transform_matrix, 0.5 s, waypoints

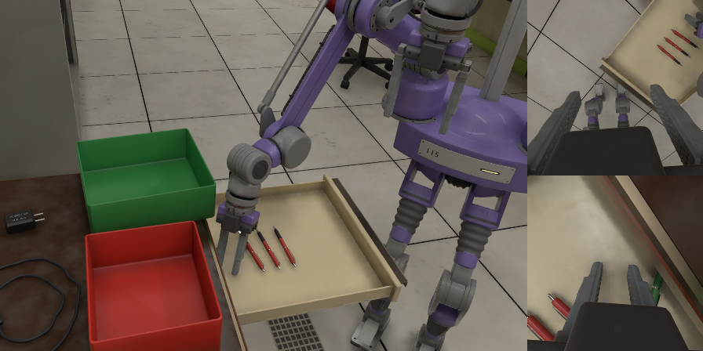R 564 -373 14, 31 2 -95, 8 -100 0, 28. L 485 -86 445, 0 0 -100, 0 -100 0, 80. Camera 1268 17 840, -74 -34 -58, -47 88 8
right matrix: 0.947 0.079 0.311 0.564 0.076 -0.997 0.020 -0.373 0.312 0.004 -0.950 0.014; gripper: 0.028
left matrix: 1.000 0.000 0.001 0.485 0.000 -1.000 -0.002 -0.086 0.001 0.002 -1.000 0.445; gripper: 0.080

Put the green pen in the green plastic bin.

right matrix: 0.935 0.062 0.350 0.556 0.060 -0.998 0.017 -0.374 0.350 0.005 -0.937 0.025
left matrix: 1.000 0.000 0.001 0.485 0.000 -1.000 -0.001 -0.086 0.001 0.001 -1.000 0.445
